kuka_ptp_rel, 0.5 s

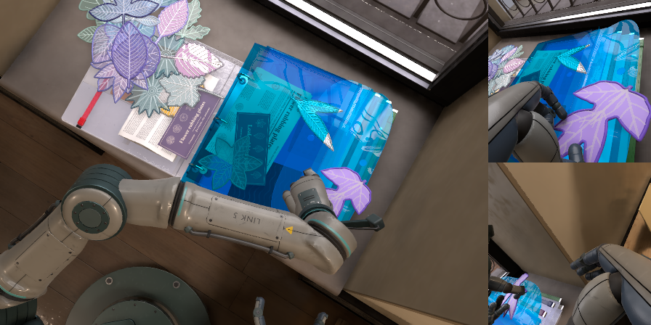R joints 135 50 53 142 10 73 -17, 507 -29 949, 57 73 -38, 77 -63 -7, 93, tips 15 -10 122, 21 103 119, 4 105 123, -13 105 119, -28 101 98. L joints 120 15 58 67 -46 -110 164, 652 120 898, 15 -19 -97, -15 -97 17, 18, tips 17 -21 105, 17 -74 105, 7 -33 73, -9 -33 89, -17 -31 59. Torso joints 642. Camera 474 90 1821, 9 18 -98, 89 -46 0

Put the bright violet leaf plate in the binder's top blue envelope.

L: PTP_REL {A1 -0.70, A2 -0.38, A3 -0.63, A4 -0.17, A5 -0.35, A6 0.76, A7 -0.22}
L: GRIP(2.7)
